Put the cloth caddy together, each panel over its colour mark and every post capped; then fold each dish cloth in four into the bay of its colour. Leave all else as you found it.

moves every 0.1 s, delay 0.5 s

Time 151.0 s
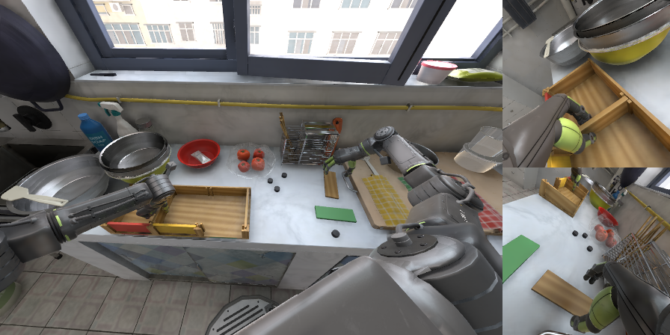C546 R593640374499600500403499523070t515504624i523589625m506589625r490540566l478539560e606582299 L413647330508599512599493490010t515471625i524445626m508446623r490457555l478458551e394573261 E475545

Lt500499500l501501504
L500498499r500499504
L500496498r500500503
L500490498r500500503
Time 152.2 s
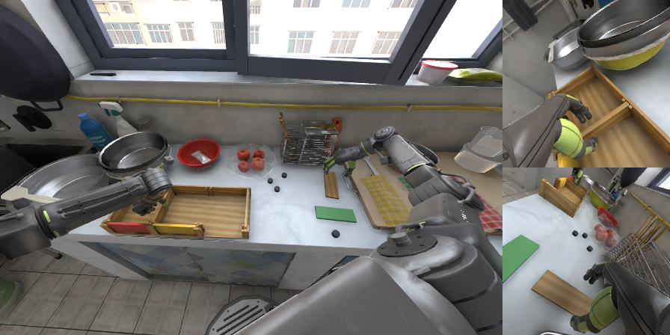C546 R593639374499600500403499523070t515504624i523589625m506589625r490540566l478539560e606582299 L413636330508599511599493488034t515478625i524429626m506429625r490460566l479461559e392568261 E475545

L512476504496516498500
L512476504496516498500
Re498501501 L511475504496516498500e502484502
L511476504496517498500e503484503
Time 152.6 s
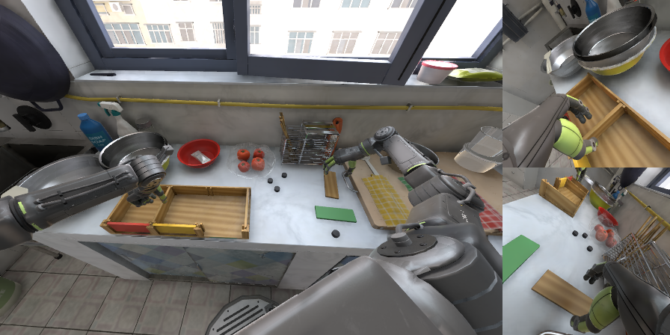C546 R593639374499600500403499523070t515504624i523589625m506589625r490540566l478539560e606582299 L416626331512599505596490472034t515478625i524429626m506429625r490460566l479461559e390562260 E475545

L511475504497517498500
L510476504497516498500
L510476504496516498500
R500499499 L511475504496516498500
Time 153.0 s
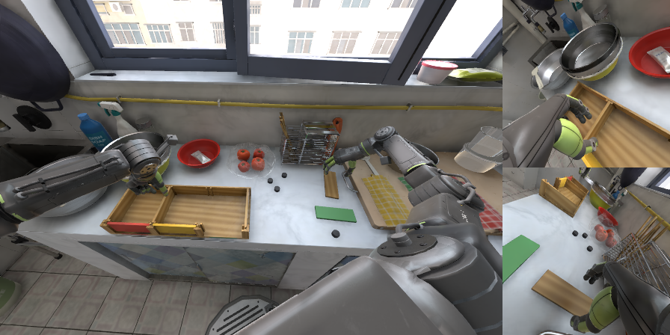C546 R593640374499600500403499523070t515504624i523589625m506589625r490540566l478539560e606582299 L422615333515599495584484449034t515478625i524429626m506429625r490460566l479461559e390556260 E475545

R500501500 L512474504497516498500
R499505503t500501500m500499500 L512474504497516498500
R499508505 L511476503496516498500
R499510507500500499500i500499500 L510478503496515498500
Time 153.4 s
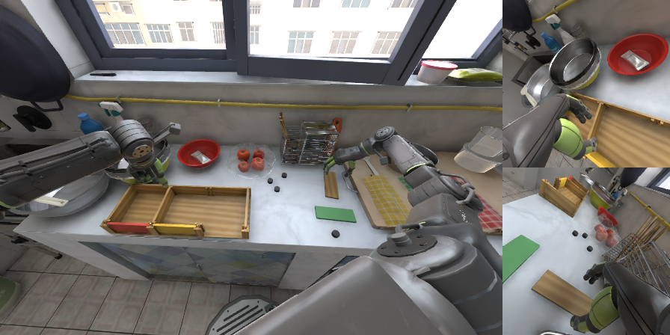C545 R593640374499600500403499523070t515504624i523589625m506589625r490540566l478539560e606582299 L426606335515598487571480432034t515478625i524429626m506429625r490460566l479461559e391551261 E475545

R500511508 L510480503497514498500
R500510507 L508484502498511498500
R499506504 L504489500499507499500e505493503
L502493499499504499500
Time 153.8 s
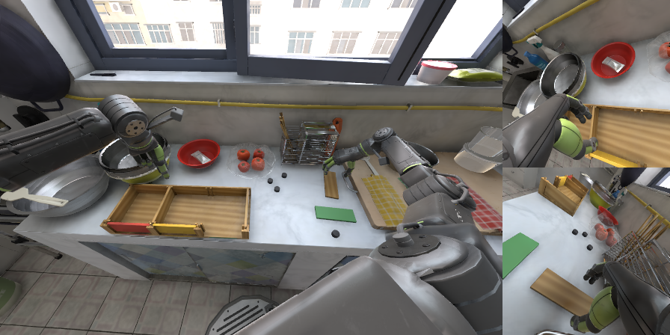C545 R593642375499600500403499523069t515505624i523589625m506588625r490540566l478539560e603584302 L431596336514597478552474419034t515478625i524429626m506429625r490460566l479461559e393547263 E475545

R499499498
hold
hold
hold
